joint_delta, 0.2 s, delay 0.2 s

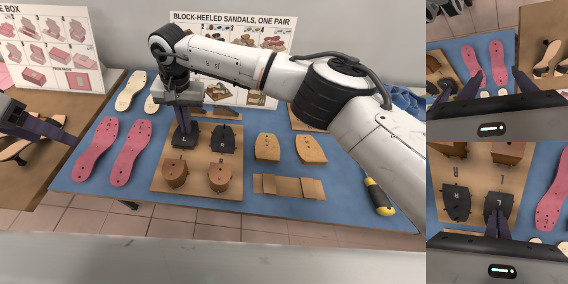R joints 85 -12 -86 55 -97 91 -110, 485 108 49, 0 0 -100, 7 100 0, 5. L joints 128 97 -111 130 89 -92 30, 357 400 148, 27 -1 -96, 6 100 0, 85. Torso joints 357. Head 3 55. Camera 142 3 466, 57 3 -82, 5 -100 0

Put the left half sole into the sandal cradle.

R494503496504497495501499
